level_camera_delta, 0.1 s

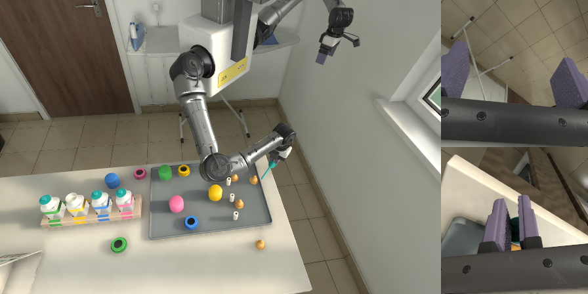R 296 891 701, 0 100 0, 82 0 -58, 12. L 514 571 1066, 0 100 0, -63 0 -77, 94. Base. Camera 940, 4 76 65, 100 -5 0

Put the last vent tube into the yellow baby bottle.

R500478500500500500495 L500500500 B500500500
